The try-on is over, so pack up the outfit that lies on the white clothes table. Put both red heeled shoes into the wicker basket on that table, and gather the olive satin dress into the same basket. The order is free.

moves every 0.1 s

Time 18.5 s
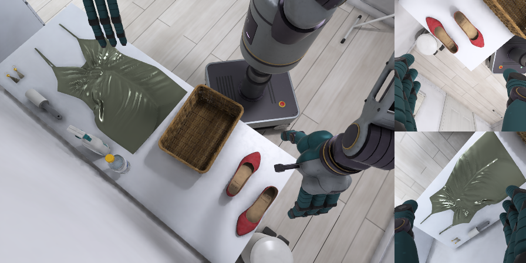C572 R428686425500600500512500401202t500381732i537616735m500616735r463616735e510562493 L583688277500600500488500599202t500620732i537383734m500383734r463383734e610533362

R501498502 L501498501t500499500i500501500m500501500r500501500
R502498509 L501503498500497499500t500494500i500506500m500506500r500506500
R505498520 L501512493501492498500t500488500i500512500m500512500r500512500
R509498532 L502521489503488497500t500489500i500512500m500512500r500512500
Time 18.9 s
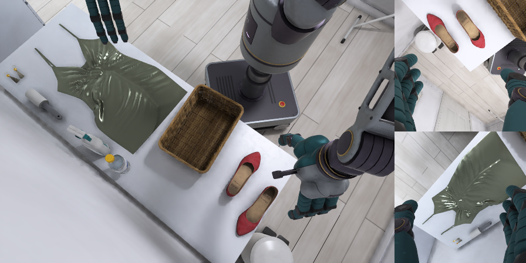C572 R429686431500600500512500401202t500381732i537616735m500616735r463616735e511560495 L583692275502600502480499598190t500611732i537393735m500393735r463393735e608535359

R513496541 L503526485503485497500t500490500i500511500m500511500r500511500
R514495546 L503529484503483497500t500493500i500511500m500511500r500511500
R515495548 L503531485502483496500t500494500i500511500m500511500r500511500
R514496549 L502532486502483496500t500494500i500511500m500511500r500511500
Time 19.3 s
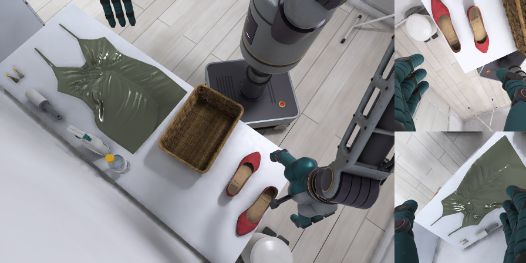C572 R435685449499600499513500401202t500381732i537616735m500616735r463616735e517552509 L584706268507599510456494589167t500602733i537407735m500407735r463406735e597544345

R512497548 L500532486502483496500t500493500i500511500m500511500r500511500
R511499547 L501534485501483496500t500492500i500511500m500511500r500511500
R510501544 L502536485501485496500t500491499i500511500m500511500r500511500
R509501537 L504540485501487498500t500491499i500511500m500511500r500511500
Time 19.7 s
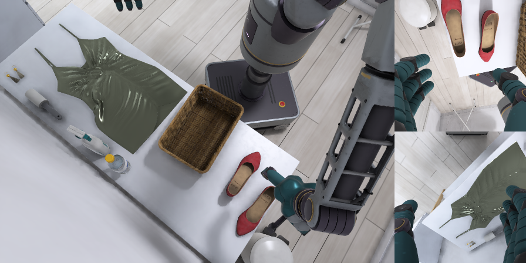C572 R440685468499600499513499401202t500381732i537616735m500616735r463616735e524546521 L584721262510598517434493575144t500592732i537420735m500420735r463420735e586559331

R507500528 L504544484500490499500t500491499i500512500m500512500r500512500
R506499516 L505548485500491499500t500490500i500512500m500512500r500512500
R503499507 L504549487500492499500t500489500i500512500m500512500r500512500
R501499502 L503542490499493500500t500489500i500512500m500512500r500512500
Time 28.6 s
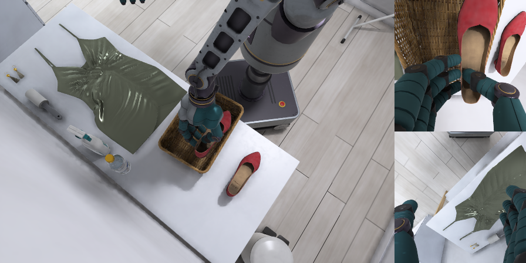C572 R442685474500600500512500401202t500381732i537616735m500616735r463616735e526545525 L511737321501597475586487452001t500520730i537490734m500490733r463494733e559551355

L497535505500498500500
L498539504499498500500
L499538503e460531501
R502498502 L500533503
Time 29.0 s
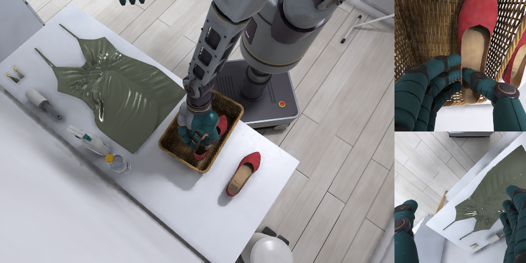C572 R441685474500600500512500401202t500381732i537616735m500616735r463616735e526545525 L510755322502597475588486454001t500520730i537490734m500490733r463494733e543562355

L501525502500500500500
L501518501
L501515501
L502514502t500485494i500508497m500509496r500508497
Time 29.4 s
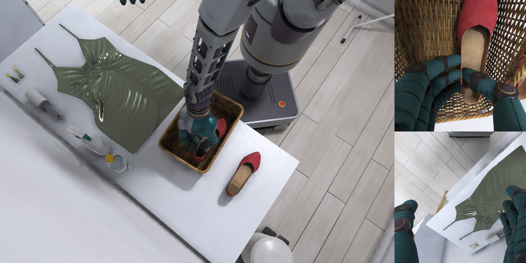C572 R442685474500600500512500401202t500381732i537616735m500616735r463616735e527545525 L510764322502597475588486454001t500520730i537490734m500490733r463494733e534570355

L501507502t500495498i500503499m500503499r500503499
Lt500501500i500499500m500499500r500499500
Lt500501500i500498500m500499500
Lt500501499i500497500m500498500r500499499
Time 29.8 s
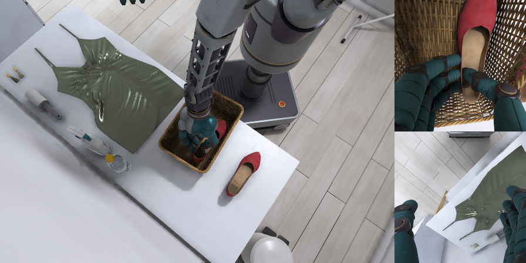C572 R442685474500600500512500401202t500381732i537616735m500616735r463616735e526545525 L510765322502597475588486454006t500523731i537489734m500489734r463491734e533572355

Lt500501499i500497500m500497499r500498499
Lt500505500i500492501m500493500r500493500
Lt500507501i500491501m500490501r500486501
Li500492501r500488501
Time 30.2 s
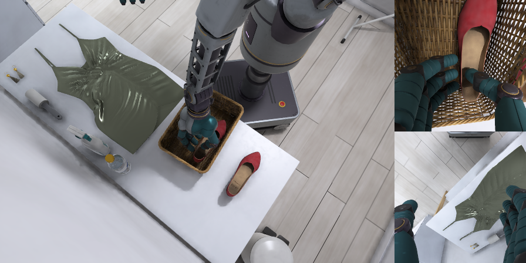C572 R442685474500600500512500401202t500381732i537616735m500616735r463616735e526545525 L510765322502597475588486454018t500527731i537481734m500481734r463482734e532572355

Lt500502501m500495501
Lt500498500r500498501
Lt500496500i500499500m500499500r500499501
Lt500497500m500499500
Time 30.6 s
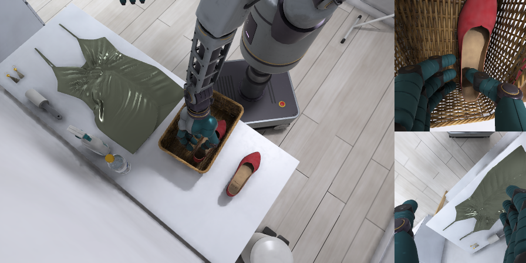C572 R442685474500600500512500401202t500381732i537616735m500616735r463616735e526545525 L510765322502597475588486454020t500526732i537478735m500478735r463477735e532572355

hold
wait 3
L502499502
hold
hold
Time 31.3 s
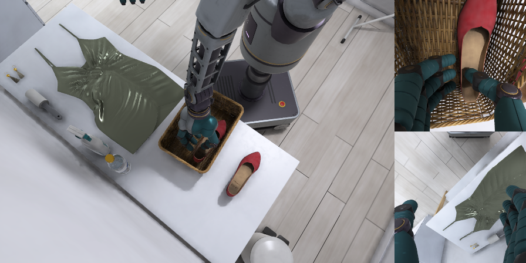C572 R442685474500600500512500401202t500381732i537616735m500616735r463616735e526545525 L510765322502597475588486454020t500526732i537478735m500477735r463477735e532572355

hold
L502484501
L504470500t500503500i500497500m500497500r500497500
L510460495500501502500
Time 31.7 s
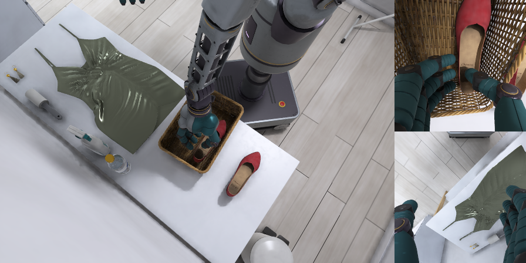C572 R442685474500600500512500401202t500381732i537616735m500616735r463616735e526545525 L510759322502597475588486454021t500526732i537477735m500477735r463477735e537567356

L518459489501502503500i500497500
L526461480502502504500
L531465473503502504500
L532472471503503504500
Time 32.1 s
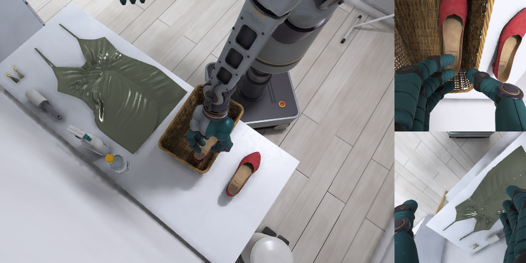C572 R442685474500600500512500401202t500381732i537616735m500616735r463616735e526545525 L521742312494597478586493450026t500528732i537474735m500475735r463474735e557554352

L531477474503503505500
L527483478503502504500e541492487
L521489482502501503500
L516494486502501503500
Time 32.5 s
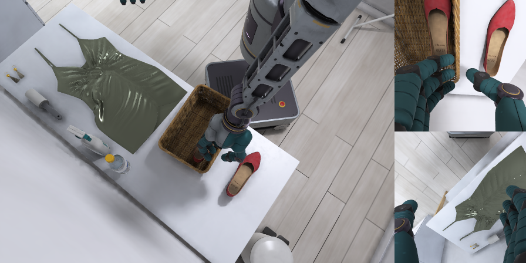C572 R442685474500600500512500401202t500381732i537616735m500616735r463616735e526545525 L530736304488598482584500447026t500529732i537474735m500475735r463474735e576549347

L516496487501501503500e521502488
L516496487501502503500e521502489
L515497489502502503500
L516498488502501503500
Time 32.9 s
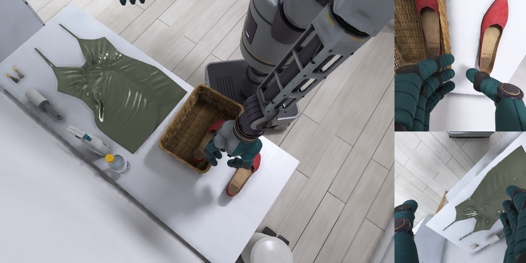C572 R442685474500600500512500401202t500381732i537616735m500616735r463616735e526545525 L536736298484598485583505445026t500529732i537474735m500475735r463474735e586549341

L517500488501501503500e522507487
L516501489501502503500
L514502489502502503500e523509486
L515501488502501503500
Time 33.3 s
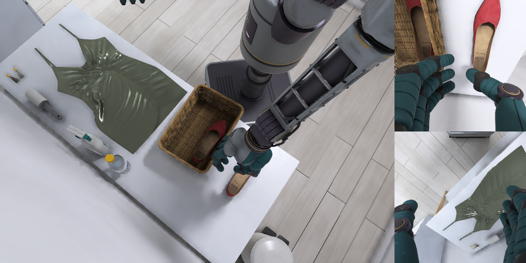C572 R442685474500600500512500401202t500381732i537616735m500616735r463616735e526545525 L542737292480597487582509443026t500529732i537474735m500475735r463474735e597552336

L516502489501501503500
L518504489501502503500
L518506488502502504500e529515484
L518506487502501504500
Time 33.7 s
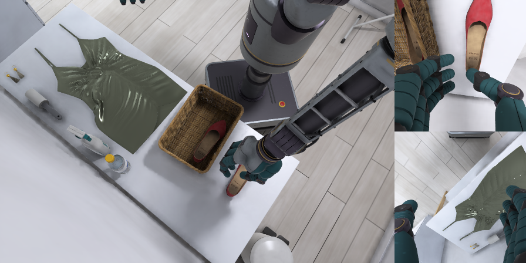C572 R442685474500600500512500401202t500381732i537616735m500616735r463616735e526545525 L548739287477597490580513441026t500529732i537474735m500475735r463474735e608556331

L518507488502502504500
L522510484502502504500e534521483
L526515480502502504500
L524516480502502505500e534527482
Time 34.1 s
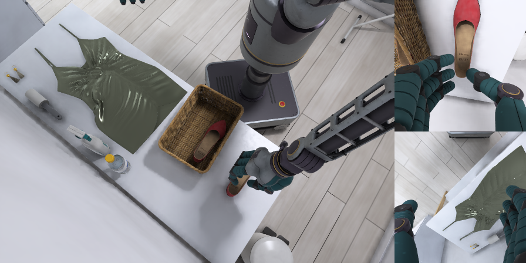C572 R442685474500600500512500401202t500381732i537616735m500616735r463616735e526545525 L558745279472596495577519439026t500529732i537474735m500475735r463474735e621564324

L520513485502502504500
L512507492500501503500
L506502498
hold
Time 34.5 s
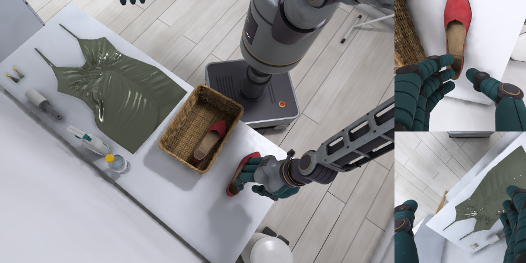C572 R442685474500600500512500401202t500381732i537616735m500616735r463616735e526545525 L562748275468595497575523438026t500529732i537474735m500475735r463474735e630571320

hold
L500501502500500500500
L496513502500503500500
L492526502500505500500
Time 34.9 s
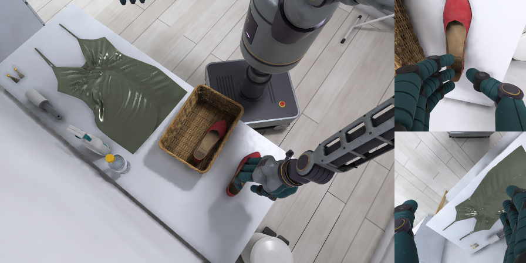C572 R442685474500600500512500401202t500381732i537616735m500616735r463616735e526545525 L560752276468595498574523436026t500529732i537474735m500475735r463474735e630573319

L494532502
L499531502
L501526503499500500500
L502520502
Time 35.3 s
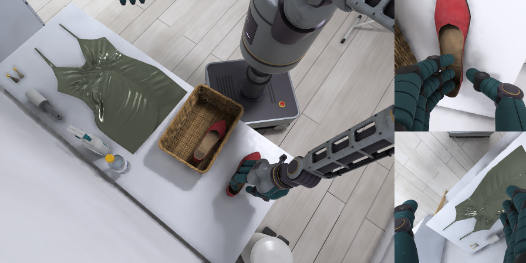C572 R442685474500600500512500401202t500381732i537616735m500616735r463616735e526545525 L559766276468595499572524435026t500529732i537474735m500475735r463474735e628584311

L501509502
L501501501
hold
hold
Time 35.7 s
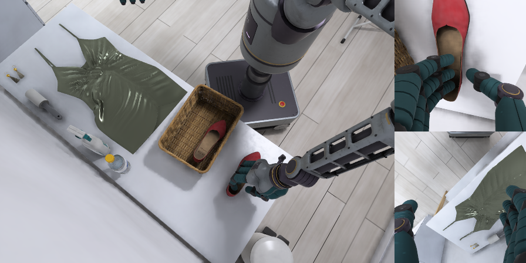C572 R442685474500600500512500401202t500381732i537616735m500616735r463616735e526545525 L559768276468595498572523435026t500529732i537474735m500475735r463474735e628586310

Lt500498500i500503500m500503500r500503500
Lt500495500i500506500m500505500r500506500
L501498501m500505500
Lt500495500i500506500m500505500r500506500
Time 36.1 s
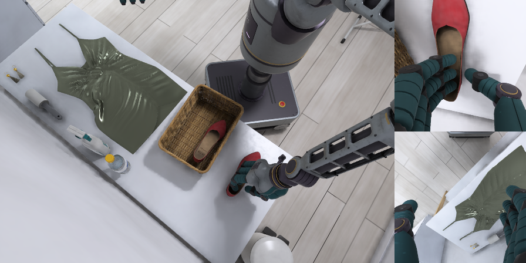C572 R442685474500600500512500401202t500381732i537616735m500616735r463616735e526545525 L559768276468595498572523435017t500525732i537479735m500479735r463479735e627586310

Lt500495500i500506500m500505500r500506500
Lt500495500i500506500m500505500r500506500
Lt500496500i500506500m500505500r500501499
Lt500495500i500506500m500505500
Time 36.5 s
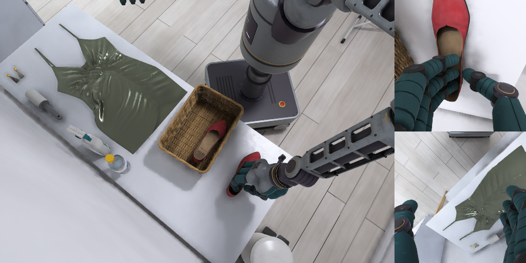C572 R442685474500600500512500401202t500381732i537616735m500616735r463616735e526545525 L559768276468595498572523435007t500519732i537486735m500485735r463483735e627586310

Li500506500m500505500
Lt500496500i500501499m500501499r500499500
Lt500496498i500503498m500503498r500503499
Lt500487494i500508496m500508496r500508498
Lt500478489i500514494m500514494r500512495
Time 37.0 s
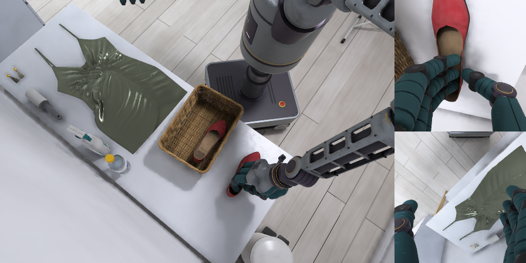C572 R442685474500600500512500401202t500381732i537616735m500616735r463616735e526545525 L559768276468595498573523435003t500517731i537488735m500486734r463484734e627586310

Lt500477488i500514494m500515494r500512495
Li500514494
Lt500477489r500511496
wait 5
L500497501
hold
L501497501
hold
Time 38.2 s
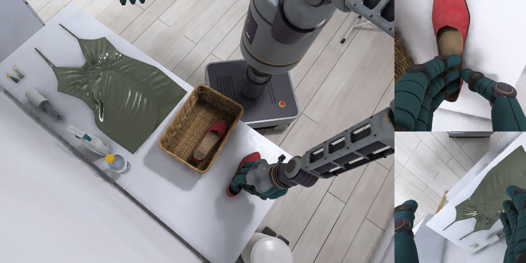C572 R442685474500600500512500401202t500381732i537616735m500616735r463616735e526545525 L559768276468595498572523435001t500516731i537489734m500487734r463485734e627586310

L501495501
L500484502
L499471504
L493461509
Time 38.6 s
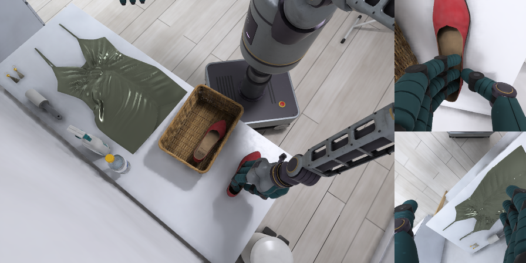C572 R442685474500600500512500401202t500381732i537616735m500616735r463616735e526545525 L559762277468595497573523435001t500516731i537489734m500487734r463485734e628581313

L487457516501500500500
L482456520501499500500
L481456521502499500500
L477457523
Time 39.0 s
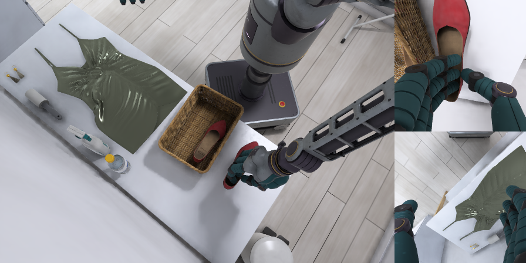C572 R442685474500600500512500401202t500381732i537616735m500616735r463616735e526545525 L552744284469595497574522436001t500516731i537489734m500487734r463485734e623565323

L474459525502499501500
L471466529502499501500
L470473533502499501500
L466484537503499501500
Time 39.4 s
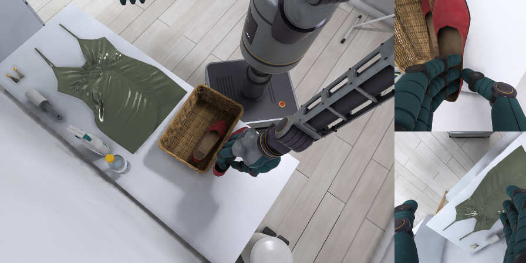C572 R442685474500600500512500401202t500381732i537616735m500616735r463616735e526545525 L540730296468595497575523438001t500516731i537489734m500487734r463485734e616553334

L465492538502499501500
L468498535502499501500
L472499531502499501500
L476499529502499501500
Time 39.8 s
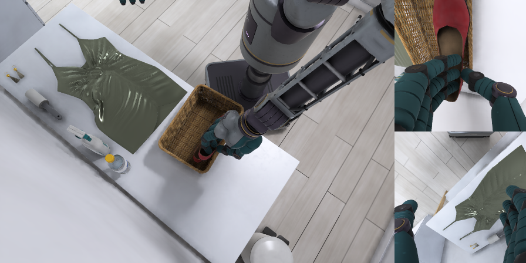C572 R442685474500600500512500401202t500381732i537616735m500616735r463616735e526545525 L526729311467595498576525440001t500516731i537489734m500487734r463485734e605550337

L477500529
L477500528501499501500e476502501
L477501527501499500500
L479502525501499500500
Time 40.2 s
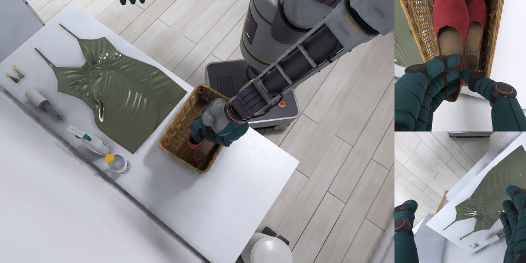C572 R442685474500600500512500401202t500381732i537616735m500616735r463616735e526545525 L517731323467594499577526442001t500516731i537489734m500487734r463485734e594549340

L479503523501499500500
L481503522501499500500
L483502519
L488500516
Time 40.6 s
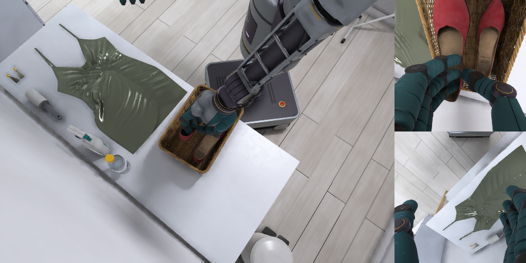C572 R442685474500600500512500401202t500381732i537616735m500616735r463616735e526545525 L508733332467594499578527444001t500516731i537489734m500487734r463485734e582549343

L495498509
hold
L502497501501500501500
L501498501
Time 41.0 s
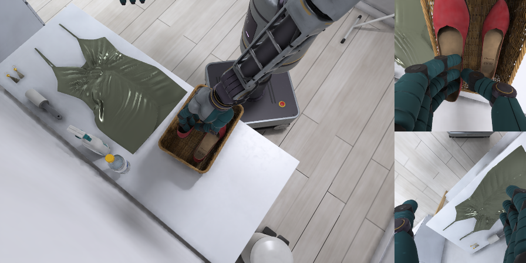C572 R442685474500600500512500401202t500381732i537616735m500616735r463616735e526545525 L506733334466594499578527444001t500516731i537489734m500487734r463485734e580549344

hold
L499502501
L496513500500499500500
L495526499500498500500
